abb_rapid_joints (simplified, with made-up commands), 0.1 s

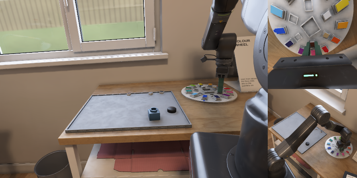R joints -2 64 67 0 49 -72, 669 -46 32, 0 0 -100, 96 -27 0, 15. Torso joints 473. Base. Camera -145 159 312, 91 27 -32, 26 -96 -7
MoveAbsJ [-1.8,63.7,66.8,-0.2,49.1,-72.2], v10, fine, tool0;
g_MoveTo 15.2;
Set_torso [472.6];
Set_base [0.0,0.0,0.0];

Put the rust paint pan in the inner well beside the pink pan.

MoveAbsJ [-1.8,64.0,66.9,-0.2,48.8,-72.2], v30, fine, tool0;
g_MoveTo 10.3;
Set_base [-0.1,0.2,0.0];
